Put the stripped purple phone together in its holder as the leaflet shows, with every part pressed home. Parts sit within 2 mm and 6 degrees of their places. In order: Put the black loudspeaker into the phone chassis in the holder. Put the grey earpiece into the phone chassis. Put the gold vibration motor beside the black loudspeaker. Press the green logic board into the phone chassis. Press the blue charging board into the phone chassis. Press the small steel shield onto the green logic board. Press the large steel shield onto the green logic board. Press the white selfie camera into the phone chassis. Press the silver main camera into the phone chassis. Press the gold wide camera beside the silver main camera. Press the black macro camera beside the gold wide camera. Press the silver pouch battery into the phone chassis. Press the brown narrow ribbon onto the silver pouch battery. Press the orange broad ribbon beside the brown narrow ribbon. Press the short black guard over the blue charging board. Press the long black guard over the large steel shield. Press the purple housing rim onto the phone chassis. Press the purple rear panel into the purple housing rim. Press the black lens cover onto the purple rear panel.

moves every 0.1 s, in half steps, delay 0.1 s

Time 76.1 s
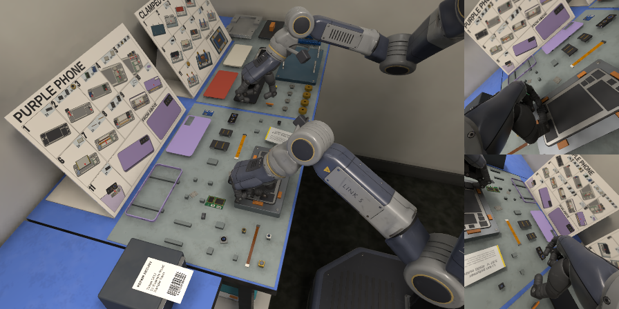C546 R517645443500600500404500474026t516518606i517575607m506544575r490540566l479539560e615618455 L510657369500600500595500470006t517469607i518439607m506456567r490458559l479460554e587637311

L502502501
L502502501
L503502499i500502499r500500501
Lt500499500i500501500r500500501
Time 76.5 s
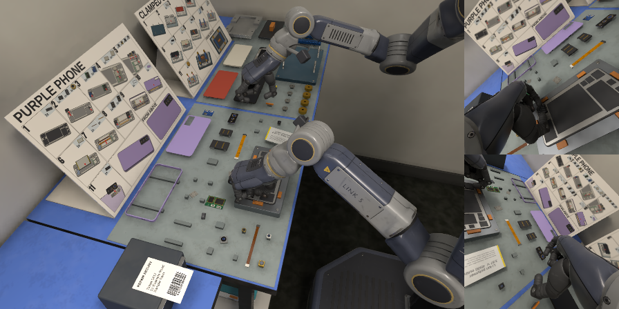C546 R517645443500600500404500474026t516518606i517575607m506544575r490540566l479539560e615618455 L510657369500600500595500470006t517468606i518439607m506456567r490458560l479460554e587637311

Lt500501500i500499500r500500499
Lt500503501i500498500r500500499
Lt500504501i499496500
Lt500504501i499496500
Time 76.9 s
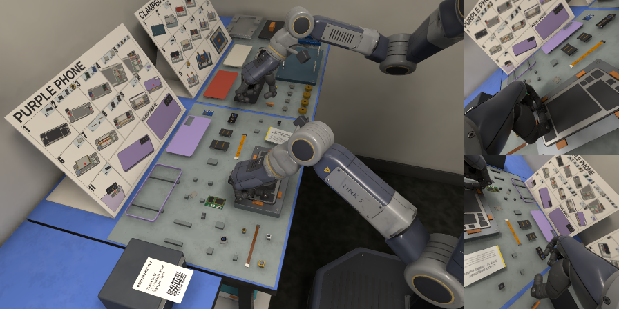C546 R517645443500600500404500474026t516518606i517575607m506544575r490540566l479539560e615618455 L510657369500600500595500470008t517470606i518438607m506456567r490458560l479460554e587637311

Lt500503500i499496500
Lt500503500
Li500498501
L501496498t500502500
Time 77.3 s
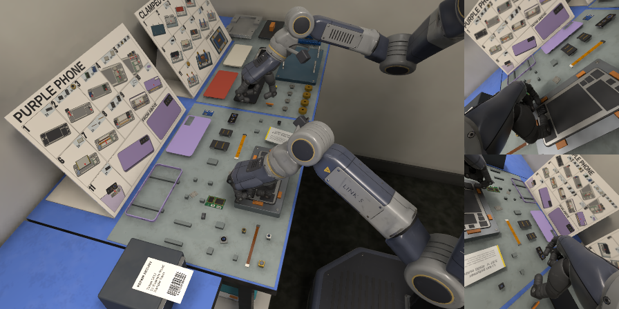C546 R517645443500600500404500474026t516518606i517575607m506544575r490540566l479539560e615618455 L510658369500600500595500470013t517473606i517434607m506456567r490458560l479460554e587637311

L501492498
L501490498i500499500
L503488499t500499500m500501502r500500502l500500502
Li500500499m500501504r500502503l500500503
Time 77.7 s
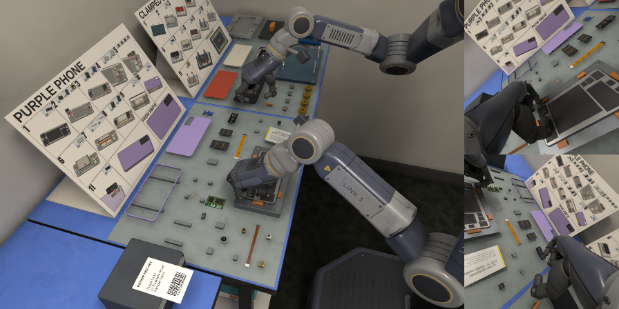C546 R517645443500600500404500474026t516518606i517575607m506544575r490540566l479539560e615618455 L510656369500600500595500470015t517475606i518433608m506456567r490458560l479460554e587637311

Li500501500m500501505r500502503
Lm500500504r500501503
Lm500500503l500500502
Lt500496500i500504500r500500503l500501503
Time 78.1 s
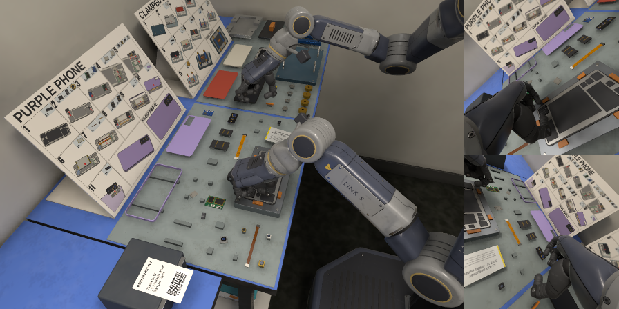C546 R517645443500600500404500474026t516518606i517575607m506544575r490540566l479539560e615618455 L510656369500600500595500470013t517474607i518433608m506457573r490460564l479460557e587637311

Lt500498499i500502499r500500502l500501502
L501500496t500497499i500503499m500500498r500499499l500500499
Lt500497500i500505500m500500501r500500501l500500501
L502500494i500504501r500500501l500500501
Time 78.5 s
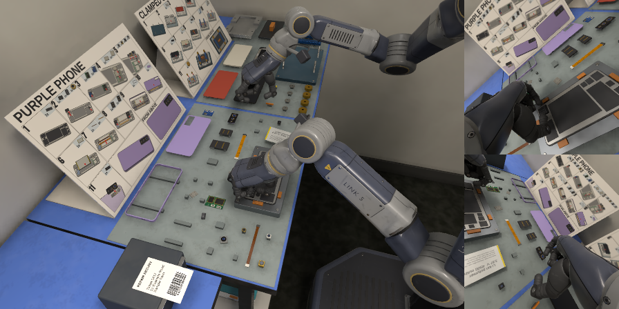C546 R517645443500600500404500474026t516518606i517575607m506544575r490540566l479539560e615618455 L510656369500600500595500470009t517471606i518436607m507457573r490459565l479461558e587637311

L502500494t500497501i500504501
Lt500497500i500505500
Lt500497500i501505500
Lt500497500i501505500
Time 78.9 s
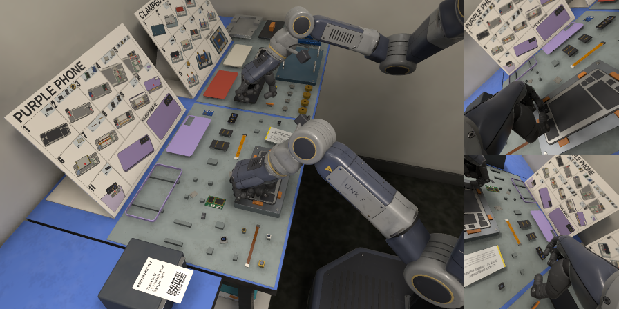C546 R517645443500600500404500474026t516518606i517575607m506544575r490540566l479539560e615618455 L510656368500600500595500470002t517467607i518442608m507457575r490460566l478461560e587637311

Lt500497500i501505500
Lt500497500i500505500
Lt500497500
Lt500497500
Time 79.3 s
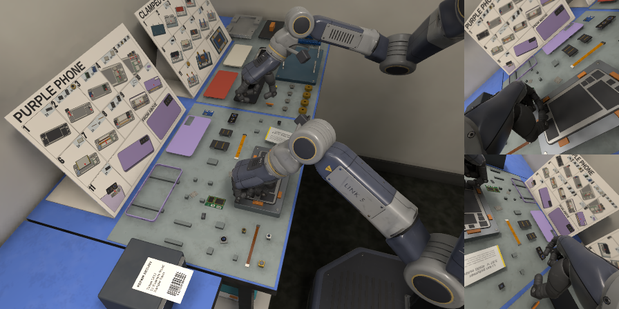C546 R517645443500600500404500474026t516518606i517575607m506544575r490540566l479539560e615618455 L510656368500600500595500470000t517463607i519448608m507457575r490460566l478461560e587637311

Lt500496500
L501504498t500495499
L501508498t500500499i500501499
L501510496t501497498i501504498m500500498r500500499l501500499
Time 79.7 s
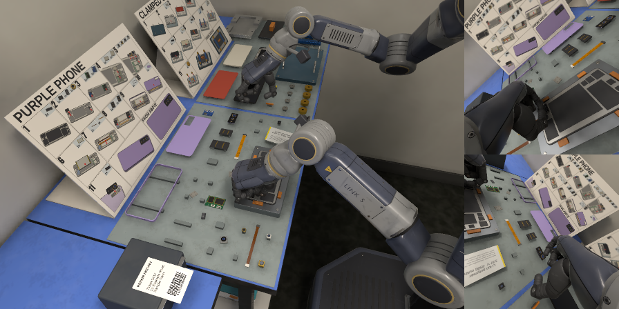C546 R517645443500600500404500474026t516518606i517575607m506544575r490540566l479539560e615618455 L510656368500600500595500470000t517460607i519448608m507457575r490460566l478461560e587637311

L503512497t501496497i501504497m500500497r500500497l501500497
L503512497i501504498m500500497
L503512497m500500497r500500497l500500497
L503512497m500500497r500500497l500500498
Lm500500497l500500498
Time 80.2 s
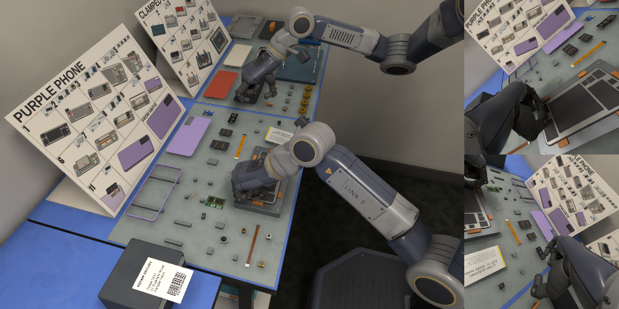C546 R517645443500600500404500474026t516518606i517575607m506544575r490540566l479539560e615618455 L510657368499600501595501470000t518460605i520450606m507457571r490460563l479461556e588637310

Lm500500497r500500497l500499498
L505514498m500500497l500499498
Lm500500497r500499498l500499498
Lm500499498r500499498l500499498
Lm500499498
Lr500499499
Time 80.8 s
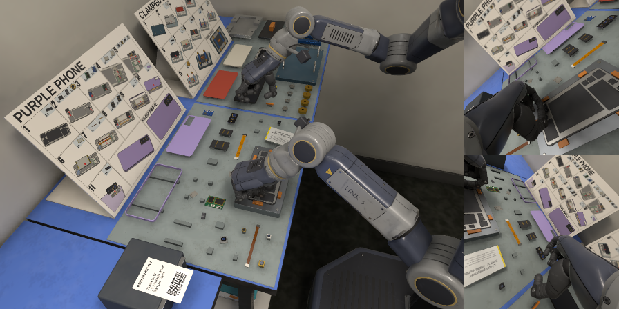C546 R517645443500600500404500474026t516518606i517575607m506544575r490540566l479539560e615618455 L510657368499600501595501470000t518460605i520450606m507456565r490459558l478459553e588637310

L505510498
L505498498r500499499
L505484498
L503478499
L501480498500502500500
